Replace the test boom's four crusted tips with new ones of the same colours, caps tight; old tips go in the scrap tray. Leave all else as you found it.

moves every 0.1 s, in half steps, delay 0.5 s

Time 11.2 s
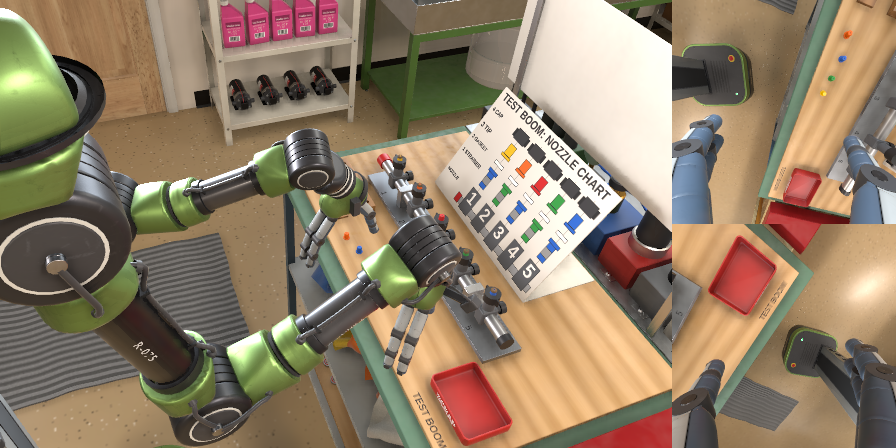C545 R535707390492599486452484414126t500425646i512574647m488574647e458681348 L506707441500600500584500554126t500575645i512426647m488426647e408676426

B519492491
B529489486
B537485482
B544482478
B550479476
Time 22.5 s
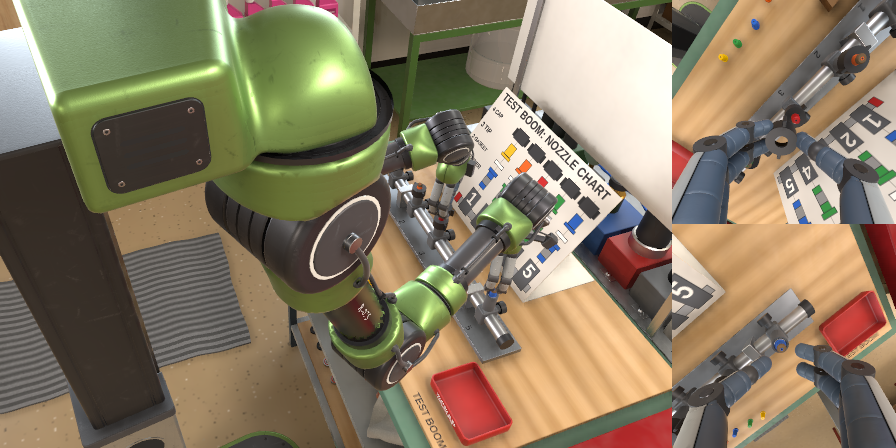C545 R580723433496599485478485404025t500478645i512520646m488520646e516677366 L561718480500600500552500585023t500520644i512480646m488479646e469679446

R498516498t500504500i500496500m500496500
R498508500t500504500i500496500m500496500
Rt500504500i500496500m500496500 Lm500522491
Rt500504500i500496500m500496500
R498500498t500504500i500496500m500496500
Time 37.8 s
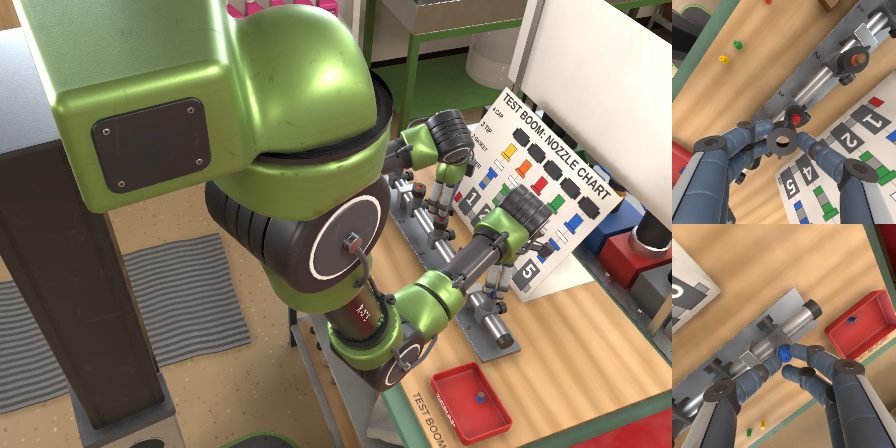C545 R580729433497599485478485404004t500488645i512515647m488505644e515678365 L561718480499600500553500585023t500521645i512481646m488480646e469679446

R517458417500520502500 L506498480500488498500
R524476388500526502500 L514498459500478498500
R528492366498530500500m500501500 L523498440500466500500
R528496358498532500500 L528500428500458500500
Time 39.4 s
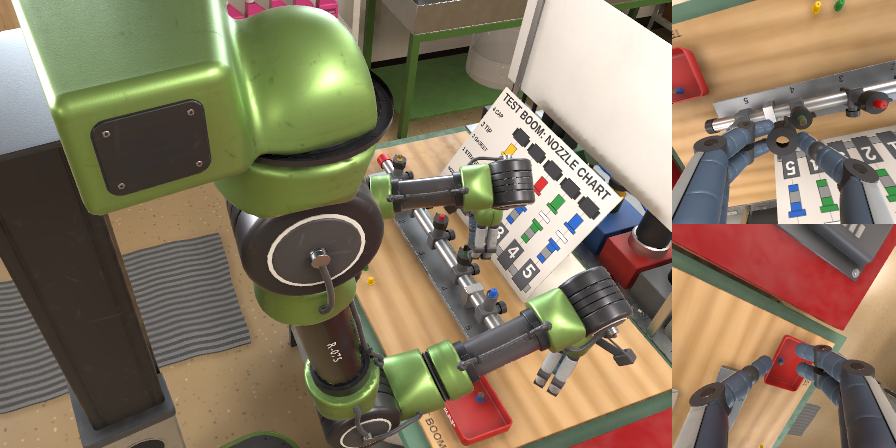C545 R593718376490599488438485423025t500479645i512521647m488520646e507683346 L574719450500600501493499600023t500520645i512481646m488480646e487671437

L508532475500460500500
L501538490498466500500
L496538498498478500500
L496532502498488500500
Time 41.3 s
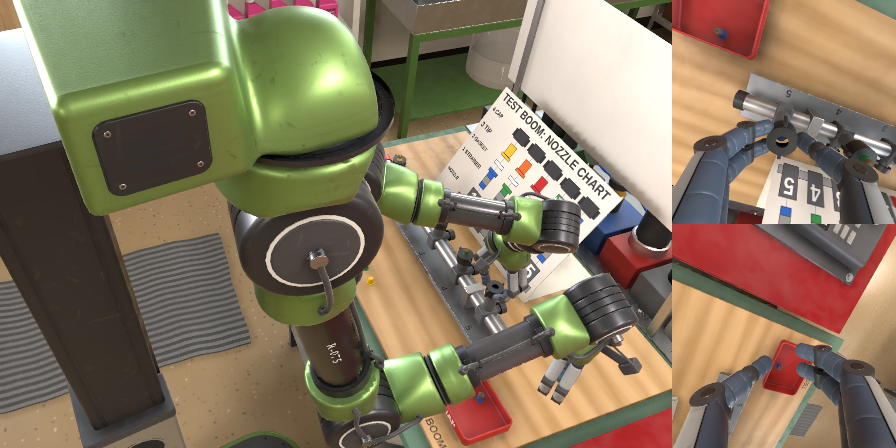C545 R593718374490599488436484424025t500479645i512521647m488520646e507683346 L581728433500600500443500582023t500520645i512481646m488480646e507654430

L496508500
L496510500
L496512500
L496512500
L498510502
L498508502
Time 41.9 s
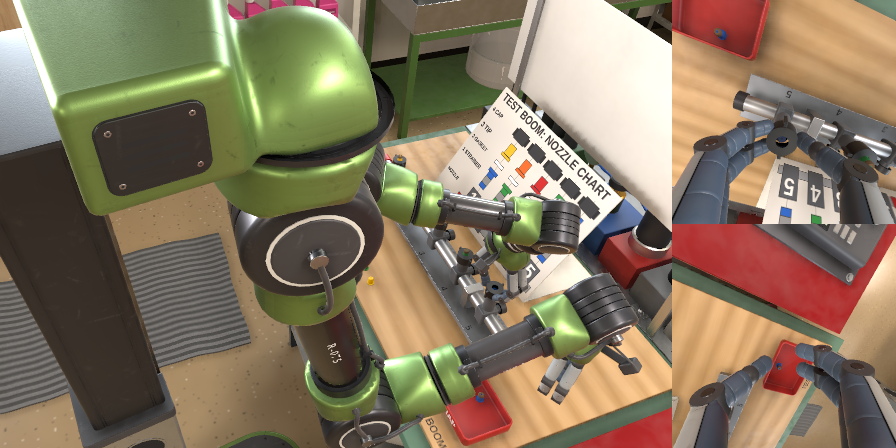C545 R593718374490599488436484424025t500479645i512521647m488520646e507683346 L581729433500600500443500582023t500520645i512481646m488480646e506654430

hold
L496502502
hold
hold
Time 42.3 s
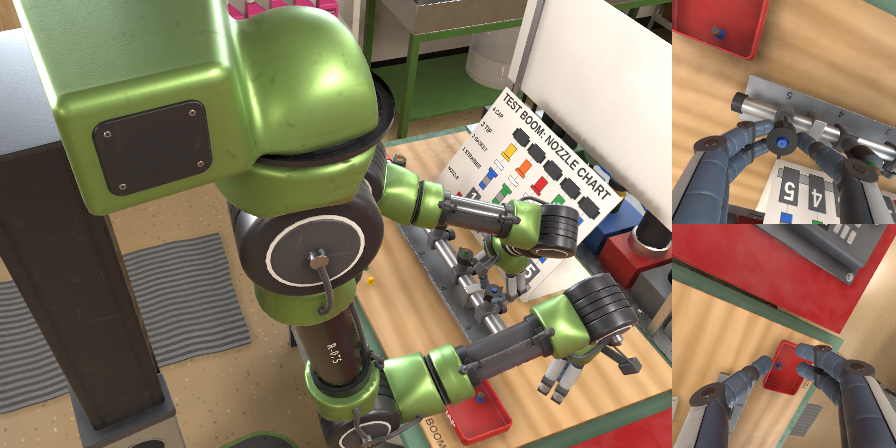C545 R593718374490599488436484424025t500479645i512521647m488520646e507683346 L581731432500600500443500582023t500520645i512481646m488480646e507654429

L496498500502516500500
L498500502502538500500
L498500502500570500500
L498500502500596500500
L498500502500616498500
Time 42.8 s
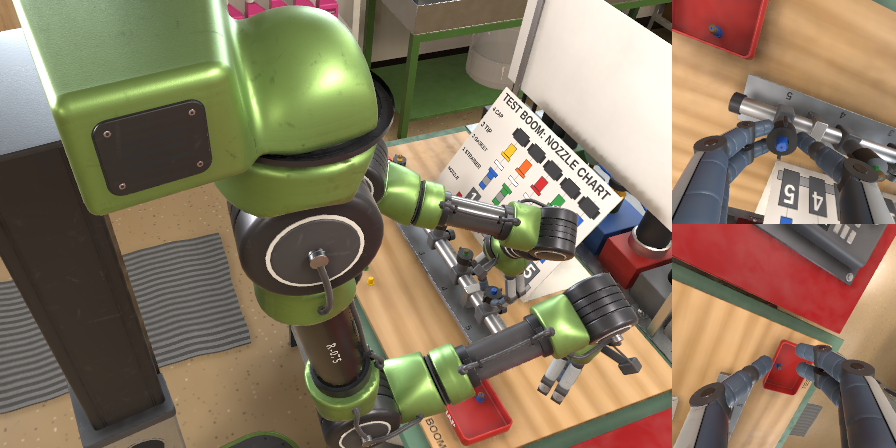C545 R593718374490599488436484424025t500479645i512521647m488520646e507683346 L581732433500600500443500582023t500520645i512481646m488480646e508653429

L498500502500628498500
L498500502500634498500
L498500502500632498500
L500500502502618498500
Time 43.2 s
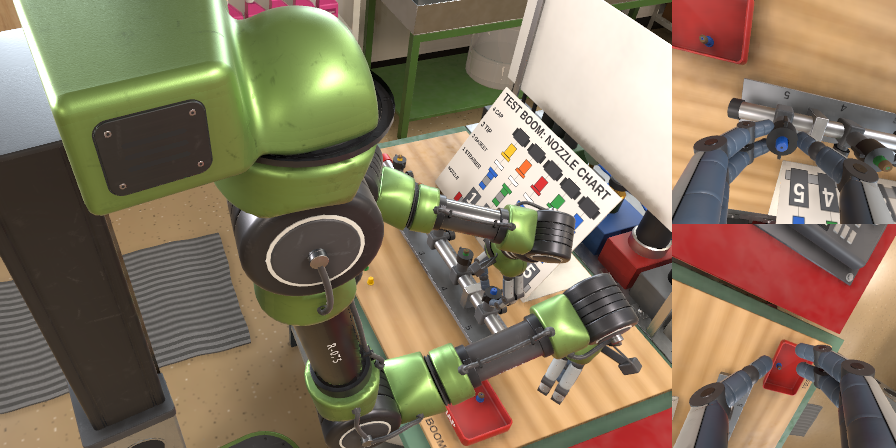C545 R593718374490599488436484424025t500479645i512521647m488520646e507683346 L581732433500600500459500591023t500520645i512481646m488480646e505656429

R496498500 L500500502502600498500
L498500502500578498500
L498498502500558498500
L498498502500542498500
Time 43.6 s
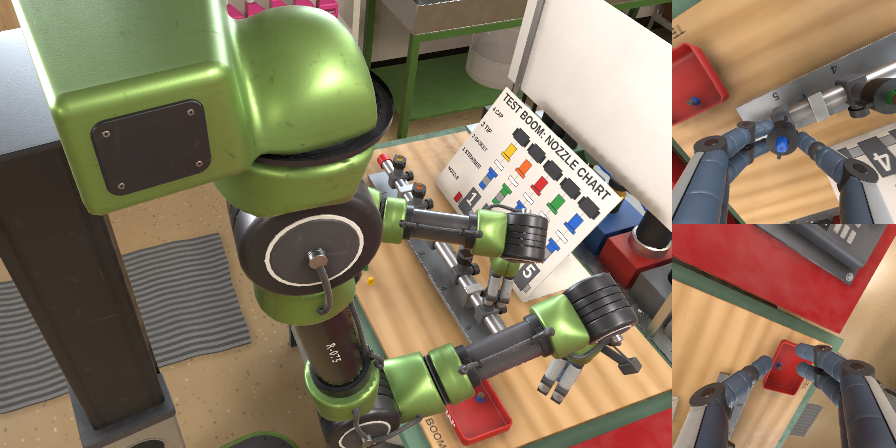C545 R593718375490599488436484424025t500479645i512521647m488520646e507683346 L581732433500600499527501596023t500520645i512481646m488480646e491668430

L498498502500532498500
L498498502498526498500
L498498502498524500500
L498498502500524500500
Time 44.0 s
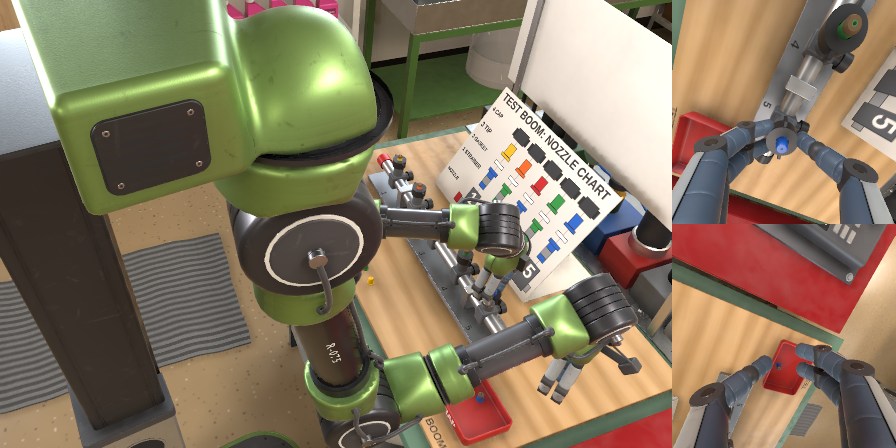C545 R593718374490599488436484424025t500479645i512521647m488520646e507683346 L581732433500600500578500562023t500520645i512481646m488480646e482673433

L498498502500522500500
L498498502500518498500
L498498502500514498500
L498498502500512500500
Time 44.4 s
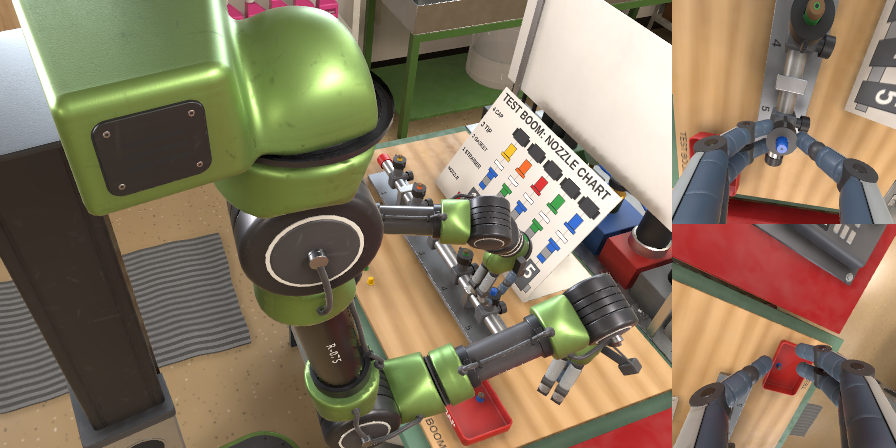C545 R593718374490599488436484424025t500479645i512521647m488520646e507683346 L581733433500600500590500544023t500520645i512481646m488480646e479675434

L498498502500496500500
hold
Lm500521491
hold
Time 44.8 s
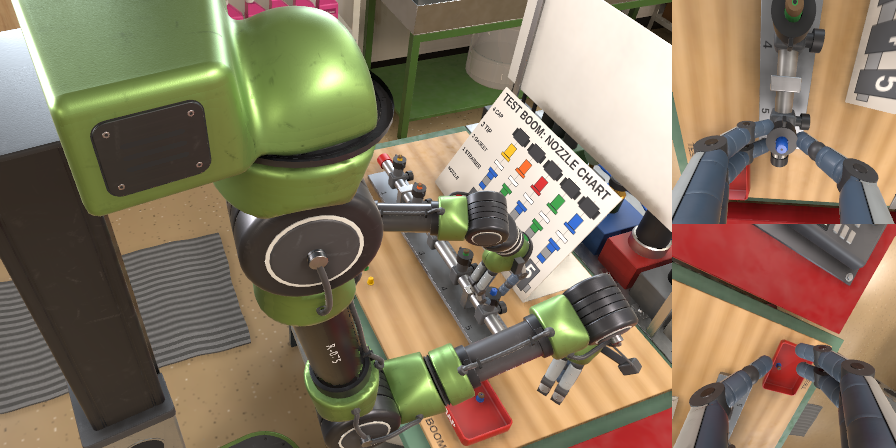C545 R593718374490599488436484424025t500479645i512521647m488520646e507683346 L582733433500600500595500532023t500520645i512481646m488479646e478675435

hold
Lt500488496i500509497m500511497
L496496502t500501500i500501500m500500501
Lt500502500i500499500m500499500
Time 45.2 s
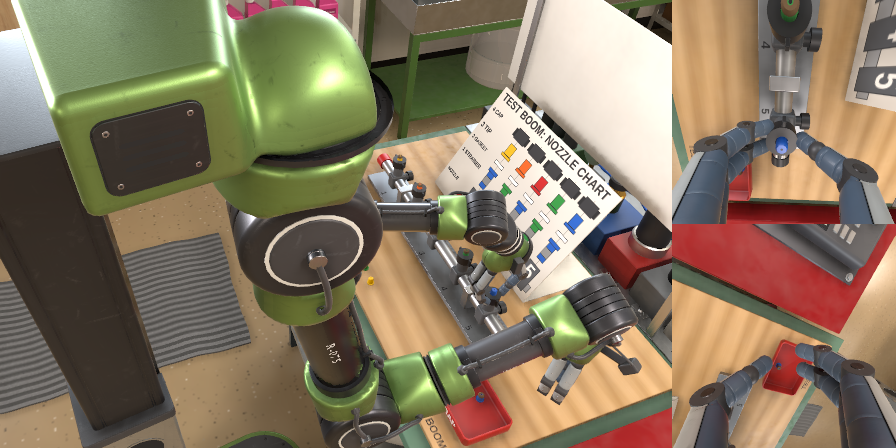C545 R593718374490599488436484424025t500479645i512521647m488520646e507683346 L582733433500600500595500532023t500520645i512481646m488479646e478675435

Lt500502500i500498500m500498500
L498498500t500503500i500496500m500497500
L498494500t500508500i500491500m500492500
L498480500t500509500i500490500m500491500
R496498504 L496460502t500507500m500494500
R490498517500496500500 L493442511
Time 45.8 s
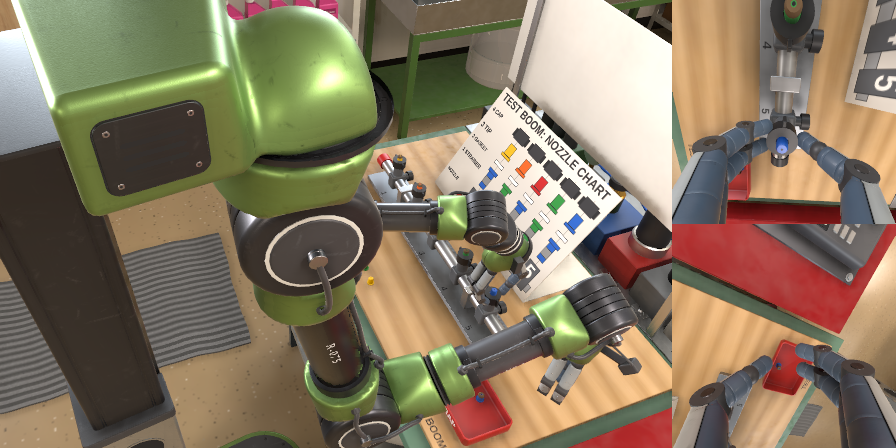C545 R593718374490599488436484424025t500479645i512521647m488520646e507683346 L581732433500600500595500532027t500523645i512479646m488477647e478675435

R483498539500490500500 L488434527500496500500
R472498568500480500500 L477450560500492502500
R464498591500474500500 L464472589500486502500
R461498603500470500500 L457494607500484502500t500501501
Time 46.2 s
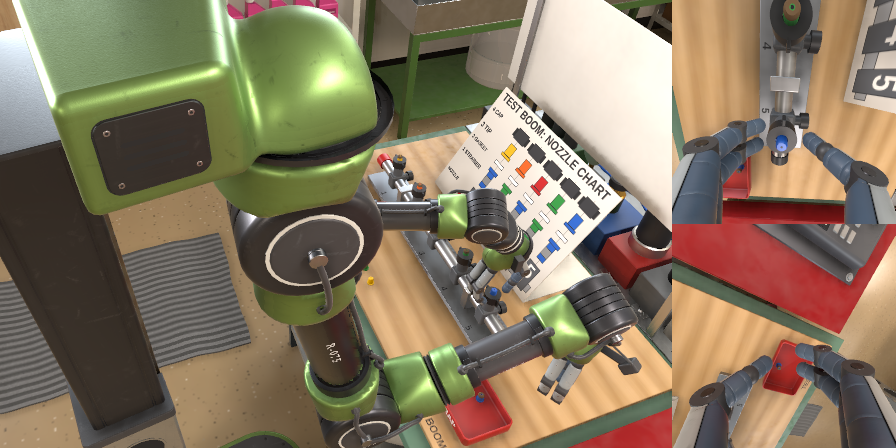C545 R593718374490599488436484424025t500479645i512521647m488520646e507683346 L582731433500600500595500532043t500530645i512470646m488469647e478675435

R461498601500472500500 L456504609500484500500
R467498583500478500500 L464514589500488500500
R475498560502484500500 L474520564500490500500
R485498533502490500500 L485518533
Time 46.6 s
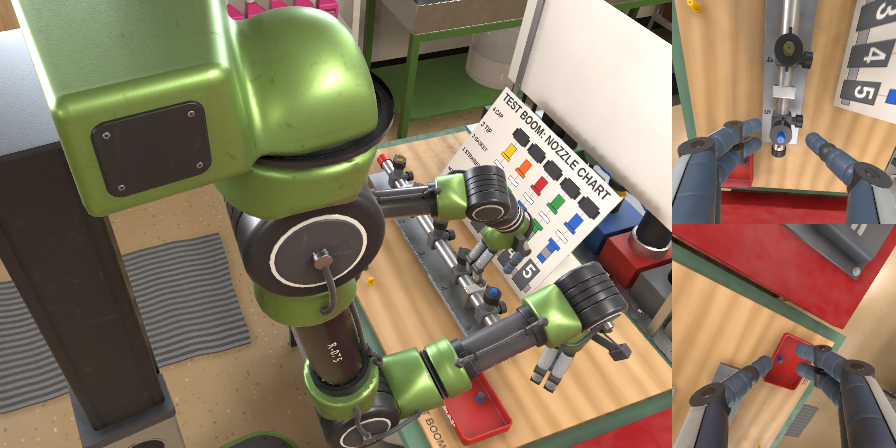C545 R590718381490599487442484420025t500479645i512521647m488520646e507683347 L580721439500600500594500535047t500532645i512468646m488468647e477676436

hold
hold
hold
hold
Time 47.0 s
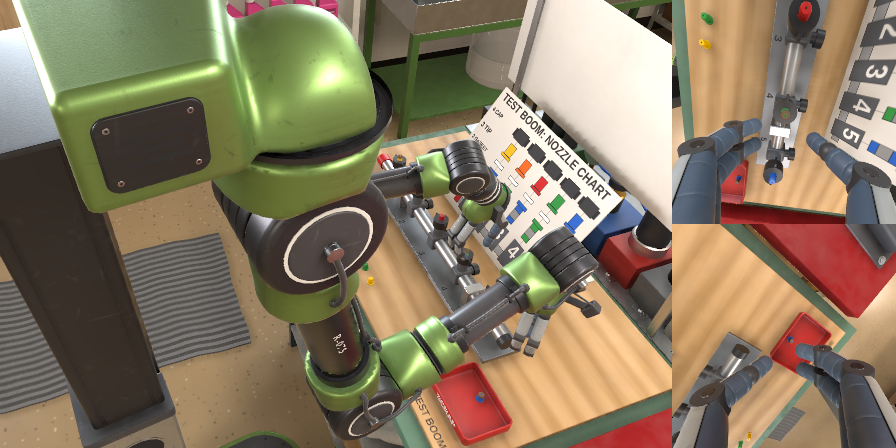C545 R585718397493599485455483412025t500479645i512521647m488520646e507682350 L573722456500600499590500543048t500533646i512468646m488468647e472678441

hold
L498516500t500495500i500504501m500505500
L498532500502500500500t500494500i500505501
L498542500t500494500i500505500m500505500
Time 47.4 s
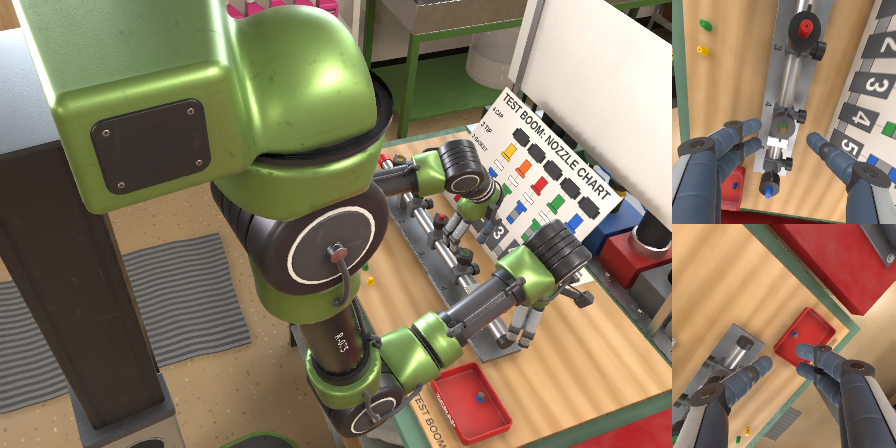C545 R583718400493599486458484411025t500479645i512521647m488520646e507682351 L572724459500600500590500544048t500533646i512468646m488468647e470678442

L498538500t500494500i500506500m500505500
L498526500500500498500t500494500i500506500m500505500
L498518500t500494500i500506500m500505500
Lt500494500i500506500m500505500
Lt500497500i500506500m500505500
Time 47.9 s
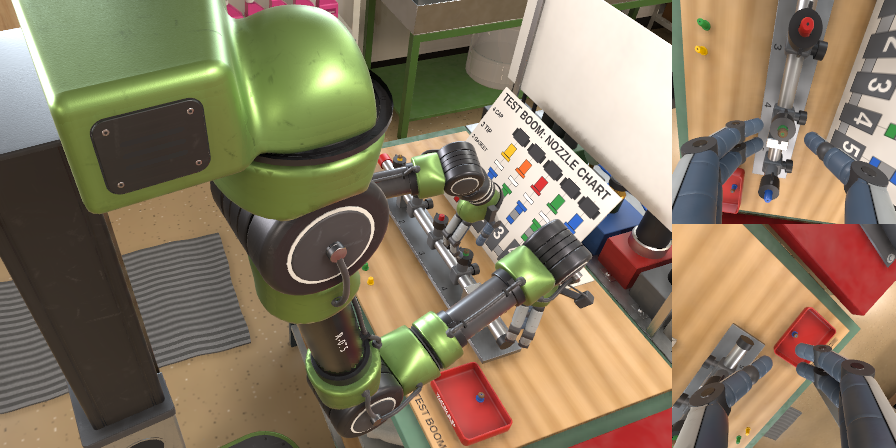C545 R583718400493599486458484411025t500479645i512521647m488520646e507682351 L572727459500600500590500544042t500530646i512470647m488471647e470679442

Lt500494498i500504499m500504499
Lt500484494i500512496m500511496
Lt500475488i500519492m500518493
Lt500473487i500521492m500520492
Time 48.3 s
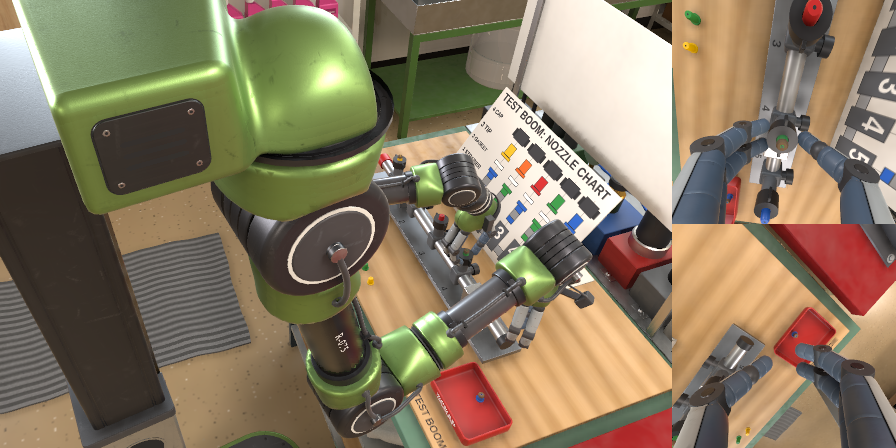C545 R584718400493599486458484411025t500479645i512521647m488520646e507682351 L572732459500600500590500544029t500523646i512477647m488477647e470679442

Li500521491m500521492
hold
hold
Li500521492
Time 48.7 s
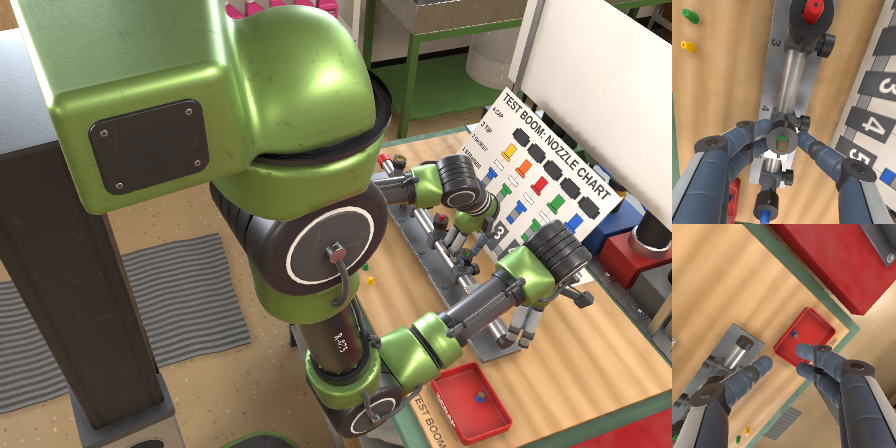C545 R583718400493599486458484411025t500479645i512521647m488520646e507682351 L572733459500600500590500544024t500521646i512479647m488479647e470679442

hold
L496500498
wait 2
L498498498500484500500
L496498498500462500500
L496498498500430500500
L496498498500402500500
L496498498500380500500
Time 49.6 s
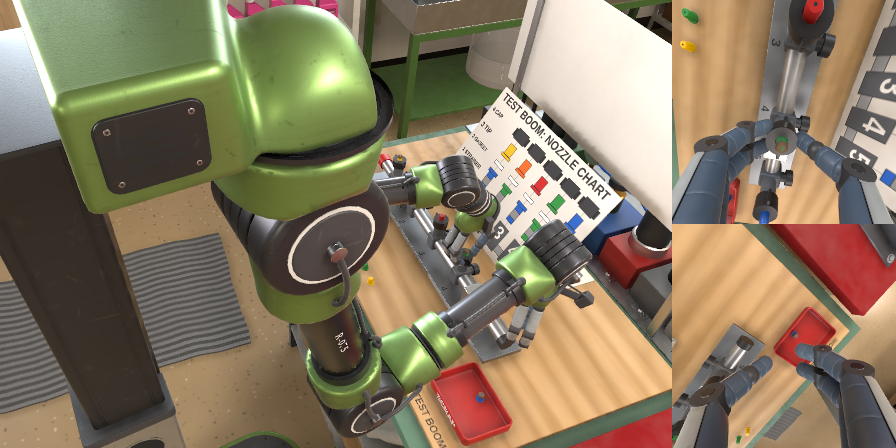C545 R584718400493599486458484411025t500479645i512521647m488520646e507682351 L572733459500600500590500545022t500519645i512480646m488479646e470679442

L496498498502366500500
L496498498502360500500
L496498498502360500500
L496498498502366500500
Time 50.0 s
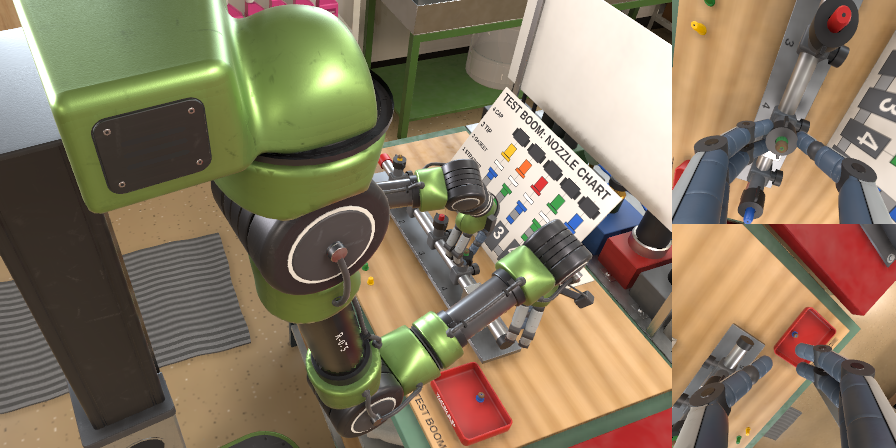C545 R584718400493599486458484411025t500479645i512521647m488520646e507682351 L572733459500600500576500565022t500520645i512480646m488480646e471678441

L498498498502374502500
L498496498502398502500
L498492498502424502500
L498492498500456500500
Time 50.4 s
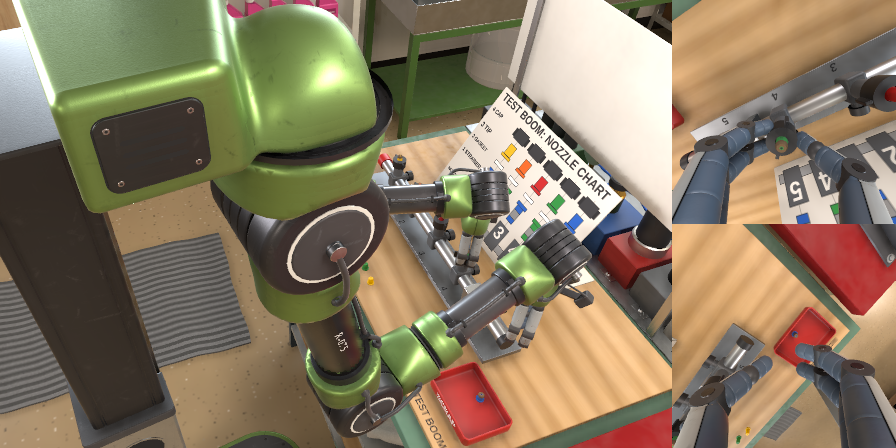C545 R583718400493599486458484411025t500479645i512521647m488520646e507682351 L572732459500600499510501599022t500519645i512480646m488480646e482674440

L498490500
L498492500
hold
hold
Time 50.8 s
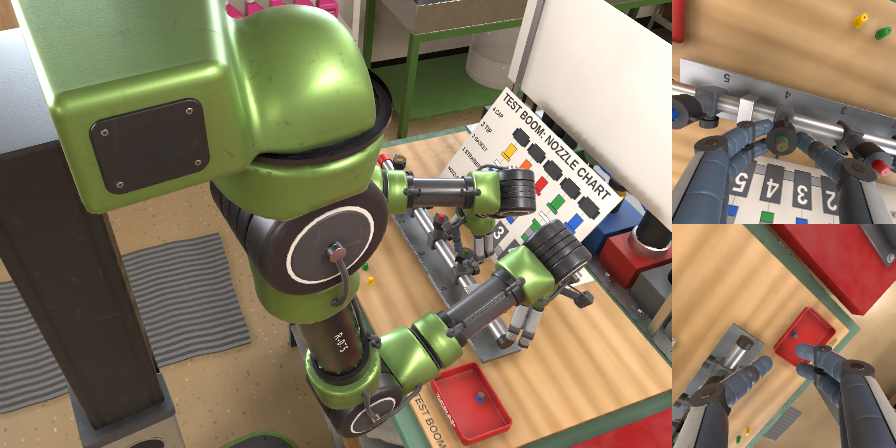C545 R583718400493599486458484411025t500479645i512521647m488520646e507682351 L571732459500600500445500583022t500519645i512480646m488480646e494666441

hold
hold
L498478500500514500500
L498458500500528500500
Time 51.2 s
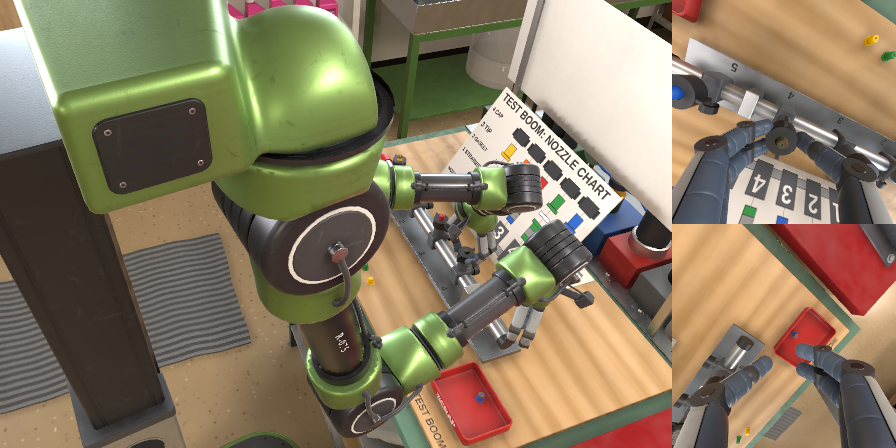C545 R584718400493599486458484411025t500479645i512521647m488520646e507682351 L571731459500600500434500575022t500519645i512480647m488480646e497664441

L496438504500542500500
L491432511500546500500
L481446534500546500500
R496498504 L471468562502546500500
R492500519500496500500 L463486583502546500500
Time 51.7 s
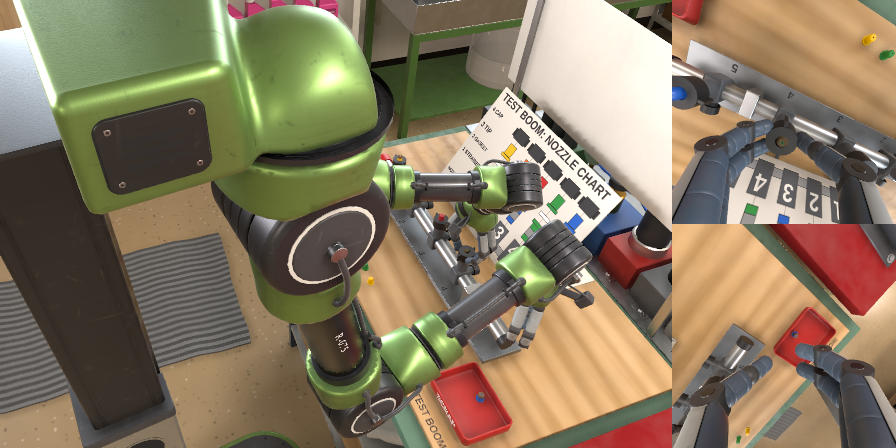C545 R584718400493599486458484411025t500479645i512521647m488520646e507682351 L571730459500600500437500578022t500519645i512480647m488480646e497664441

R488500543500492500500 L460494593502548500500
R482500573500486500500 L459496597500548500500
R476498596500482498500 L457498597500546500500
R472500614500478500500 L457498597500546500500
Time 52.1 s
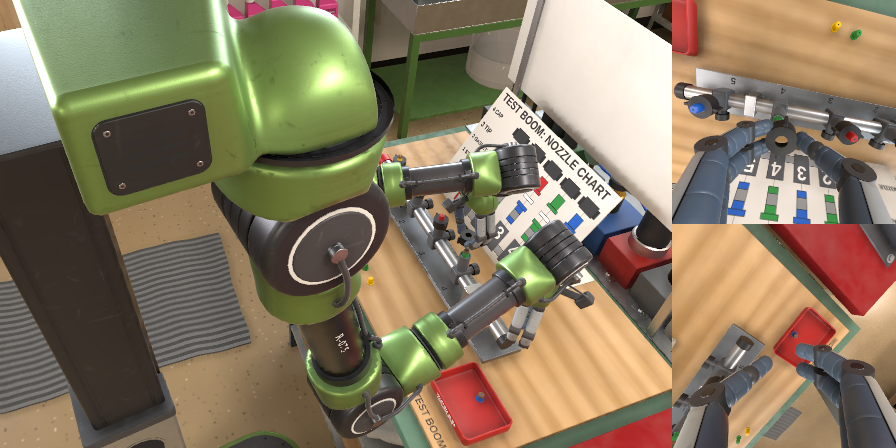C545 R584718400493599486458484411025t500479645i512521647m488520646e507682351 L570720462500600500459500591022t500519645i512480647m488480646e492668441

R469498622500476500500 L457498597502546500500
R469500626500476500500 L457498597502548498500
R469500626502476500500 L458498595502546498500
R469500626502476500500 L460498587500542498500
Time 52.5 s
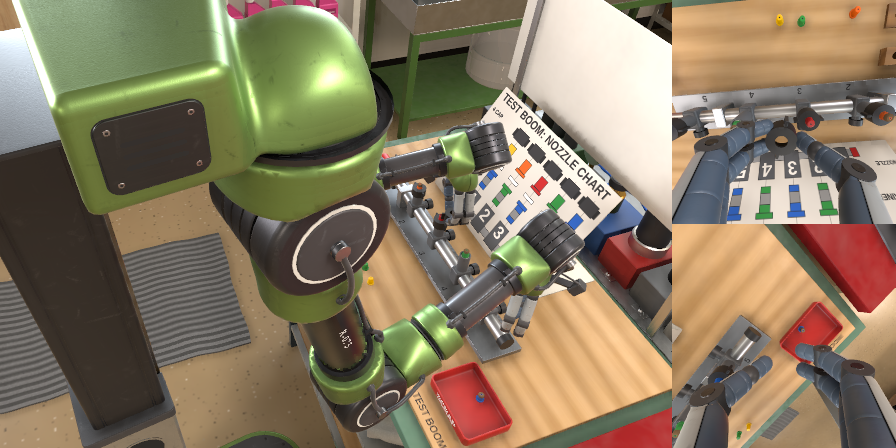C545 R582718408493599485462484409025t500479645i512521647m488520646e508682353 L564719477499600500486500599022t500519645i512480647m488480646e483673445

R469500624502476500500 L465498575500536500500
R470504618502476500500 L476498550502526500500
R472508608502478500500
R479518582502484500500
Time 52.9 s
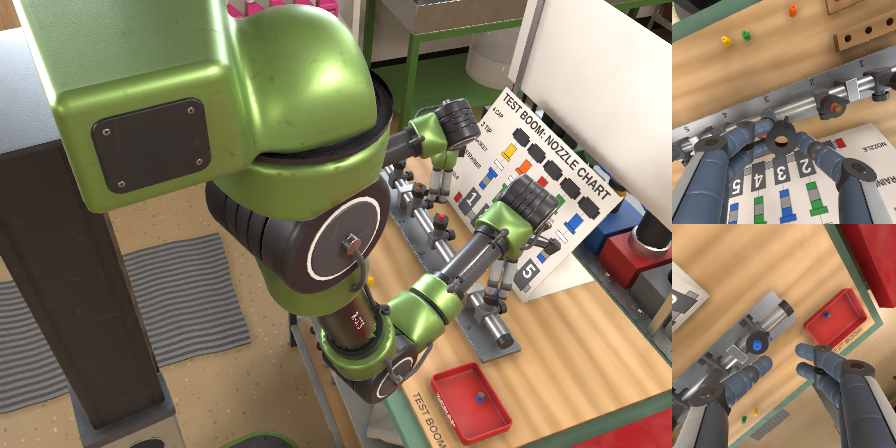C545 R577718429496599484475483405025t500479645i512521647m488520646e513679362 L557718494499600500513500599022t500519645i512480647m488480646e475676450

R485524553502490500500
R492522525502494498500
hold
Lt500475489i500522491
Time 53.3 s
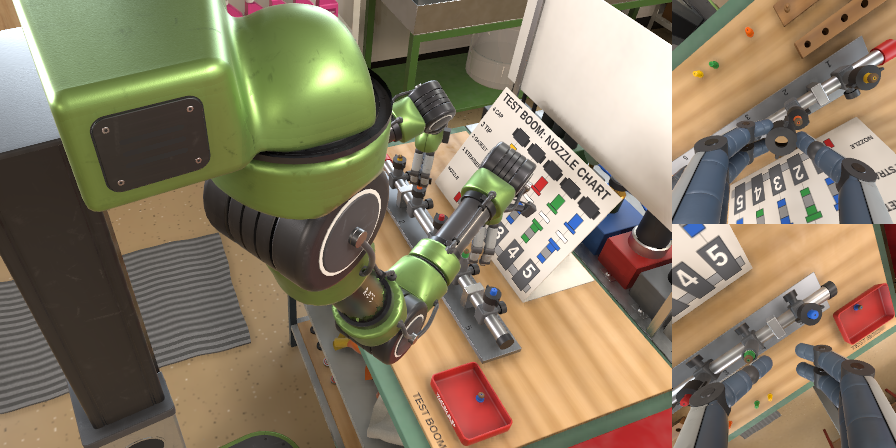C545 R572719450498599483489483402025t500479645i512521647m488520646e517674374 L552718506499600500533500594022t500519645i512480647m488480646e469678453

hold
hold
hold
hold
